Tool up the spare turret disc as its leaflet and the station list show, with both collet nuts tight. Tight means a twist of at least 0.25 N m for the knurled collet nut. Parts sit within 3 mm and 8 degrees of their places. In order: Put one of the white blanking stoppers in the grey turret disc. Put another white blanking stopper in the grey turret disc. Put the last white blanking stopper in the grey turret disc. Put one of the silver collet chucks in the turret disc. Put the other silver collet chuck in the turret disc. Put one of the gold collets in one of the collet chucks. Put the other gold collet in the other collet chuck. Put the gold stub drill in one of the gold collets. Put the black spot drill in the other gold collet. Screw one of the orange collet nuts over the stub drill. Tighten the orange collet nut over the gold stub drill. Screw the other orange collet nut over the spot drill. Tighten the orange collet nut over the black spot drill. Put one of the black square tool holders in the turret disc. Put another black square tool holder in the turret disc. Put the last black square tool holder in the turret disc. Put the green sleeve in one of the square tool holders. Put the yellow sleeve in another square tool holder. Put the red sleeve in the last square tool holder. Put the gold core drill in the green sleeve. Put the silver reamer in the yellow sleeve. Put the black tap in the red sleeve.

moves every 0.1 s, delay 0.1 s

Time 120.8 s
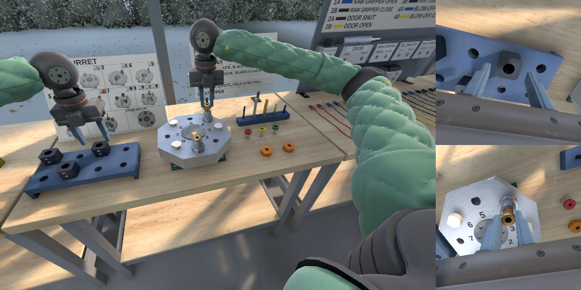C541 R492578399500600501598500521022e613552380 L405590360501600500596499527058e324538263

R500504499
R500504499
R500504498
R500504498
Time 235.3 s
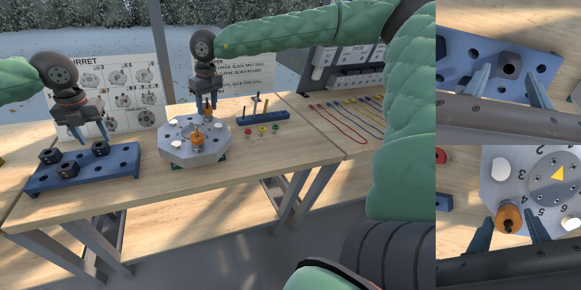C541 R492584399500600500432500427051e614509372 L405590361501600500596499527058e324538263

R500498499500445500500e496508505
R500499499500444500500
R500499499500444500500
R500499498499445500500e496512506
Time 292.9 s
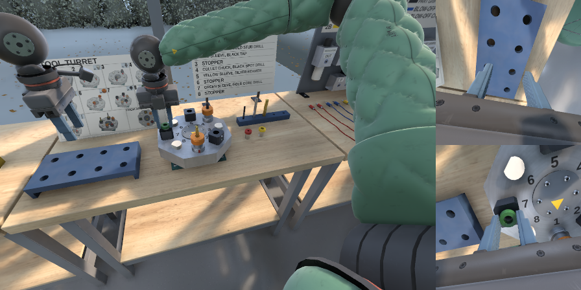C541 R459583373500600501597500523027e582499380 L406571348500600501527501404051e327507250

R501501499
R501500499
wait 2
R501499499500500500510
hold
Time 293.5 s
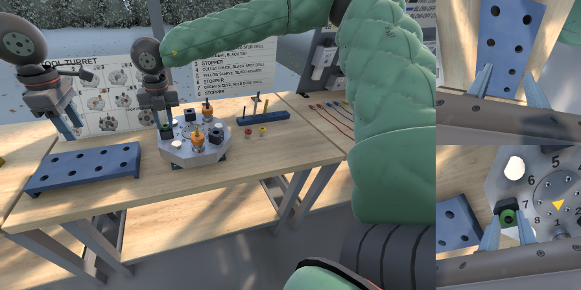C541 R459584373500600501597500523027e582499380 L406571348500600501527501404051e327507250

R501498499
R501496499
R501491499
R504486500500501500507
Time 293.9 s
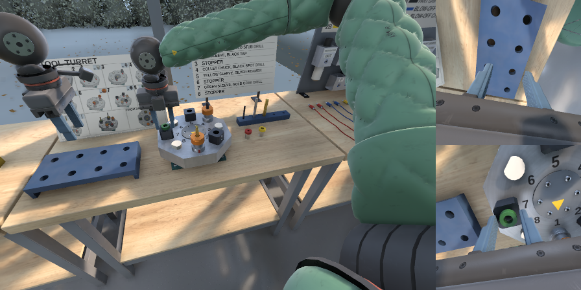C541 R459584373500600501597500523037e582499380 L406571348500600501527501404051e327507250

R518481505
R535479510e534501492
R550486513e547507489
R556495514e552515489
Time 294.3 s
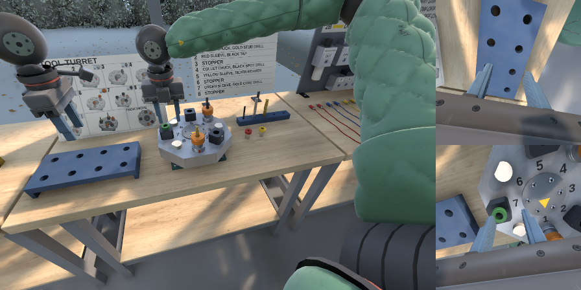C541 R465578375500600501598500522044e590498378 L406571348500600501527501404051e327507250

R557503515e552520488
R556506516e548521487
R556509515e548523485
R555510514e547523483
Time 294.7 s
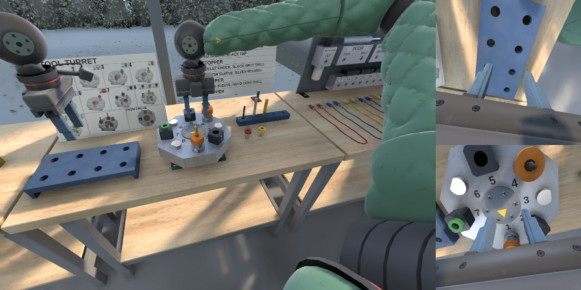C541 R487578381499600501598500522044e612504372 L406571348500600501527501404051e326507250

R555511514e545524481
R555512514e543526480
R554513514e541527479
R553515514499500499500e537527479
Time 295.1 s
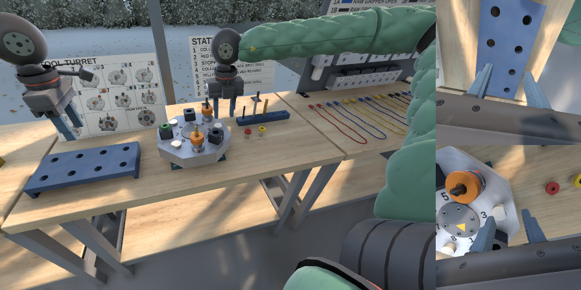C541 R510583388499600501597501522044e634514363 L406571348500600501527501404051e326507250

R553516514e536528477
R553517514e534528476
R549517513e530527477
R543517511e524523480
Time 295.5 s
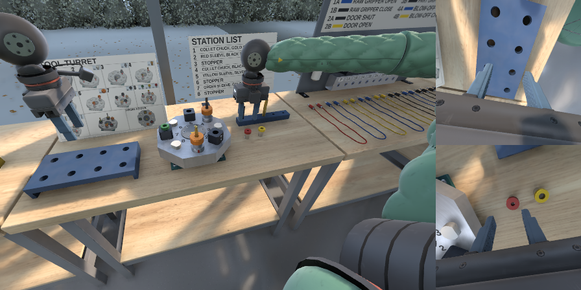C541 R532590394500600500597501522044e651527351 L406571348500600501527501404051e326507250

R532517507e516517486
R519513504
R508508502
hold
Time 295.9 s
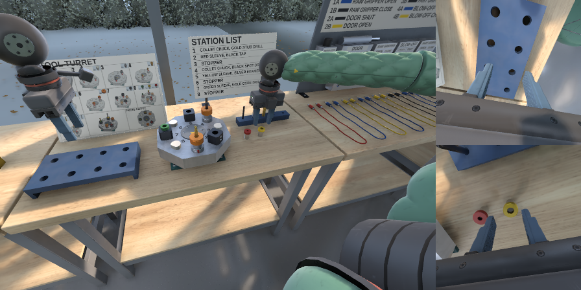C541 R545597398500600500597500522044e659535344 L405571348500600501527501404051e326507250

R500498499
hold
hold
hold
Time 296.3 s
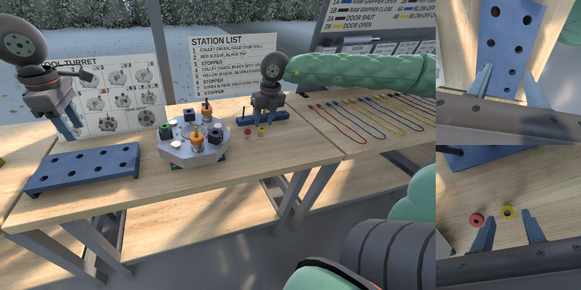C541 R546598398500600500598500522044e660535343 L405571348500600501527501404051e326507250

R498498499
hold
R498498498
hold
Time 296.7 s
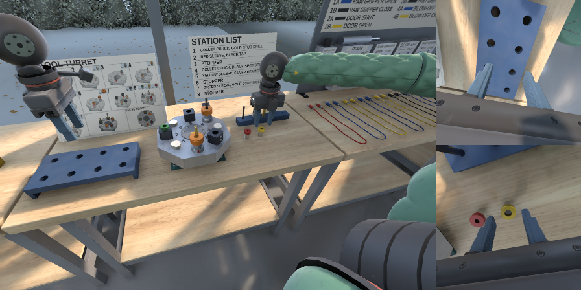C541 R546598399500600500597500522044e660535344 L406571348500600501527501404051e326507250

hold
R500498499
R500501499
R500507499
R500512499
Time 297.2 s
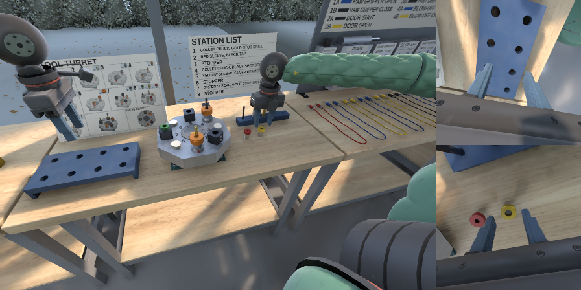C541 R546599398500600500597500522044e660535344 L406571348500600501527501404051e326507250

R500513499
R500510499
hold
R499500499
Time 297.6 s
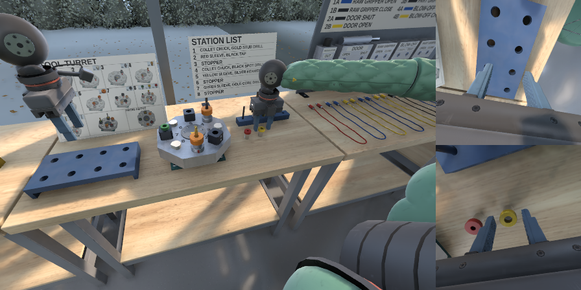C541 R546604398500600500598500522044e659537344 L406571348500600501527501404051e326507250

hold
R500499499500500500460
R500499499500500500460
R500499498500500500460
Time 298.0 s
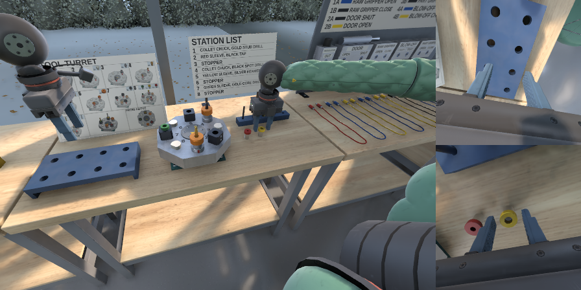C541 R546604399500600500598500522043e659537344 L406571348500600501527501404051e326507250

R500498498501500500466
hold
hold
R499498499
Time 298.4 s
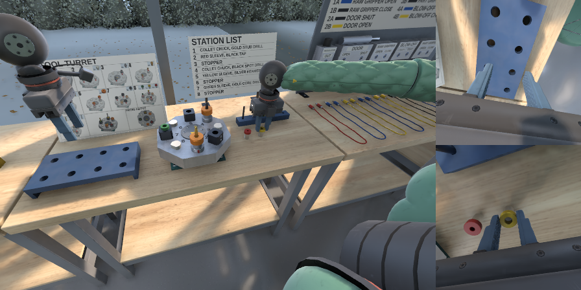C541 R546604398500600500598500522027e660537344 L406571348500600501527501404051e326507250

hold
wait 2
R500496499
R499491499
R492477499
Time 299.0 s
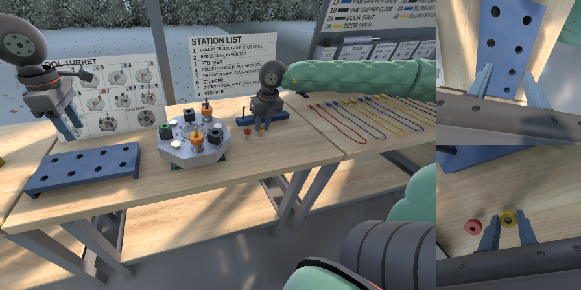C541 R546604399500600500598500522027e660537344 L406571348500600501527501404051e326507250

R483463499e484480514
R471454500e475470521
R464454501
R458458501
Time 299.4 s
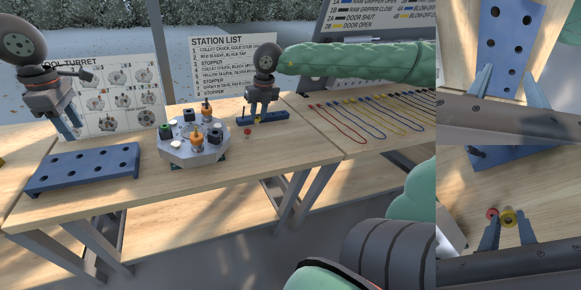C541 R538590399500600501598500522027e655530348 L405571348500600501527501404051e326507250

R455461501
R452463501e457466528
R452466501e455467526
R450468501e452468525
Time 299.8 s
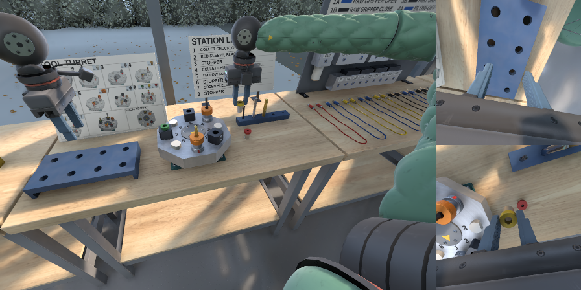C541 R519575399500600500598500522027e641518357 L406571348500600500527500404051e326507250

R448472501e450473525
R446475501e447475524
R445480501e446478523
R443488501e443482523
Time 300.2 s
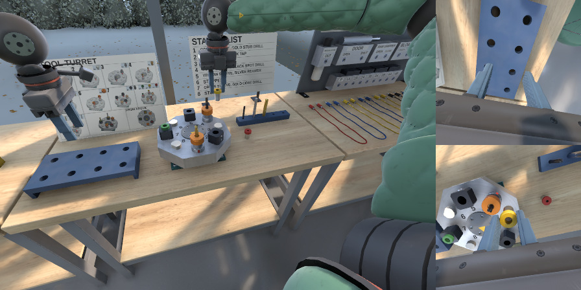C541 R498564400500600500598500522027e623505366 L406571348500600501527501404051e326507250

R445498501e444488522
R454515501e451498521
R466528501e462507518
R482530500e476512514
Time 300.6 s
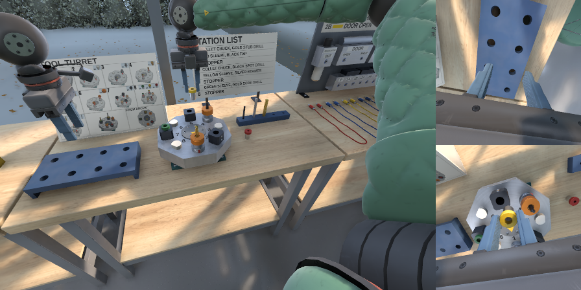C541 R478567401501600500597499522027e603499374 L406571348500600501527501404051e327507250

R493524499e486510509
R500512499e493508506
Re495506504
hold
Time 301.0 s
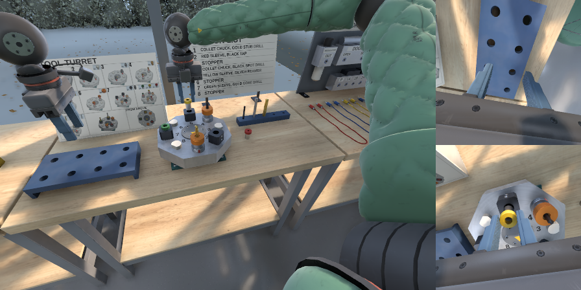C541 R474575401500600500597500522027e598502377 L406571348500600501527501404051e327507249

hold
hold
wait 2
R502499500
hold
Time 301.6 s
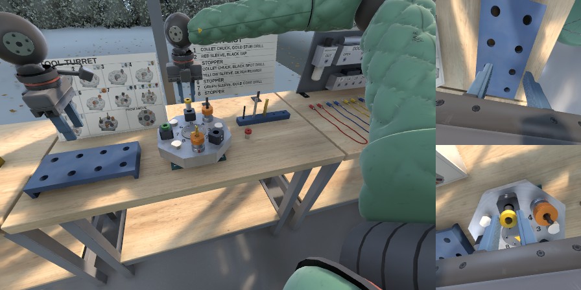C541 R474575401500600500597500522027e598502377 L406571348500600501527501404051e327507250

hold
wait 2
R500499498
R500500498
R500502498
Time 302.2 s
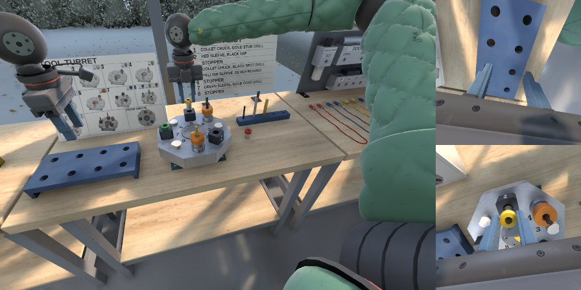C541 R475575401500600500597500522027e598502377 L406571348500600501527501404051e327507250

R500503499
R501504499
R501504499
R501504499
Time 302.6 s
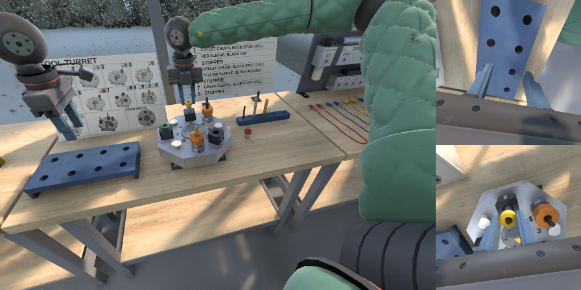C541 R475577401500600500597500522027e598503377 L406571348500600501527501404051e327507250

R500504499
R500503499
R500503499
R501504499
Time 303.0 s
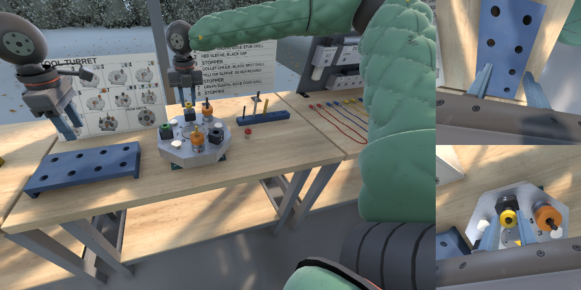C541 R475579401500600500598500522027e598504377 L406571348500600501527501404051e327507250

R501504499
R501504499
R500504499
R500504499
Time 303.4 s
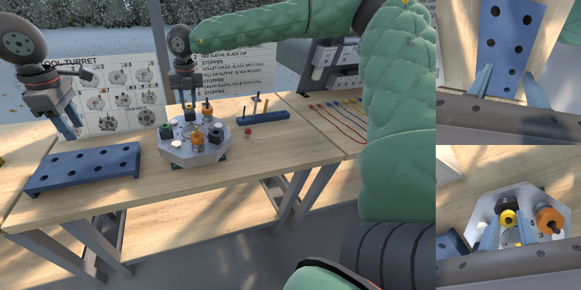C541 R475582401500600500598500522027e598505378 L406571348500600501527501404051e327507250

R501504499
R501504499e494502503
R501503499
R500501499
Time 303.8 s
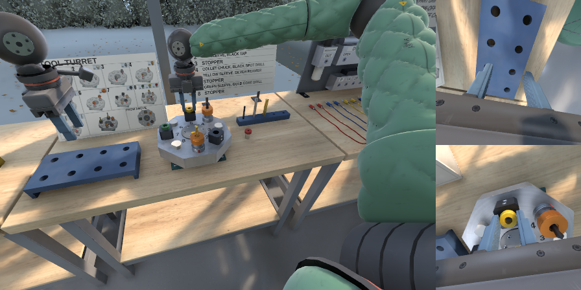C541 R475584401500600500598500522027e598506378 L406571348500600501527501404051e327507250

hold
hold
R501500499500500500510
R501499499
R501498499
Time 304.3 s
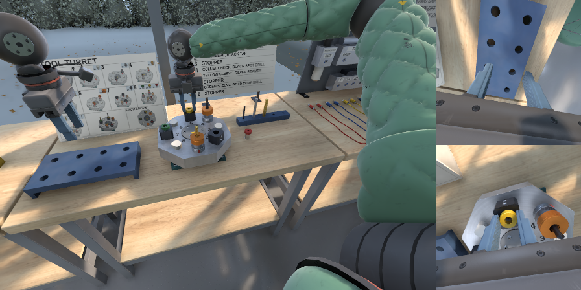C541 R475584401500600500598500522027e597506378 L406571348500600501527501404051e327507250

R500497499
R500492499
R502485498500500500507
R509472498
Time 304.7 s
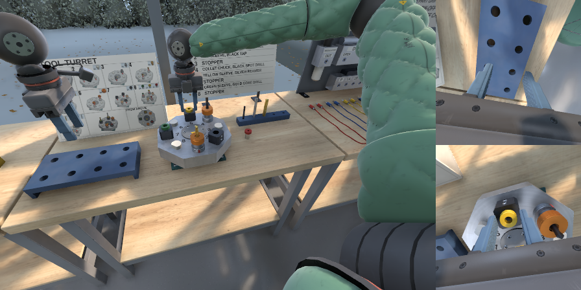C541 R474583401500600500598500522037e597505378 L406571348500600501527501404051e327507250

R519463497e514491491
R533466495e527494487
R544479493e537503485
R551492493e542512485
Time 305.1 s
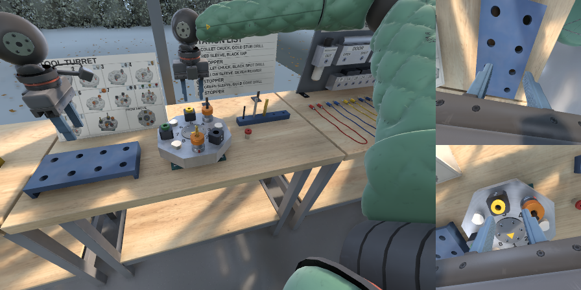C541 R482571400500600501597500522044e606502374 L406571348500600501527501404051e327507250

R553501493e544515483
R551508493
R550514493
R549518493
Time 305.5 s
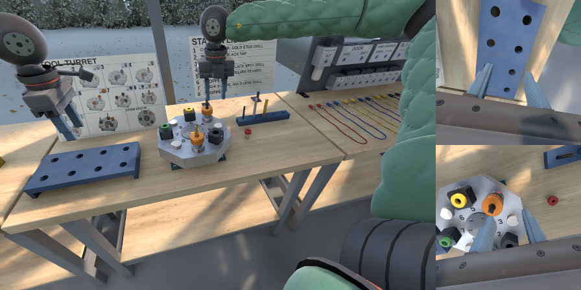C541 R502571398500600500597500522044e625507366 L406571348500600501527501404051e326507250

R547522493e536525482
R543527493e531525483
R539532493e528525484
R530536494e520524489
